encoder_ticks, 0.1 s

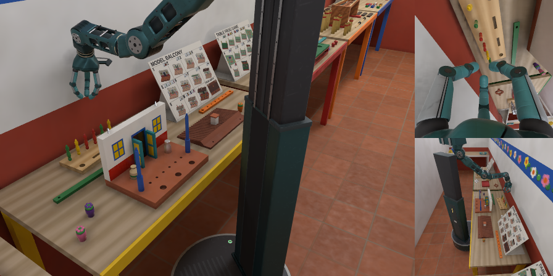R joints 51 42 54 -18 -69 -128, 434 -442 239, 18 14 -97, 13 98 16, 23, tips 0 -20 152, 17 10 153, -17 10 153. Torso joints 842. Base. Camera 424 821 774, -30 -79 -53, -94 35 0
2633,2523,2659,1846,1263,597,23,0,-20,152,17,10,153,-17,10,153,842,0,0,2048

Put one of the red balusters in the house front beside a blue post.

2633,2522,2664,1846,1259,596,23,0,-20,152,17,11,153,-17,11,153,839,0,0,2048
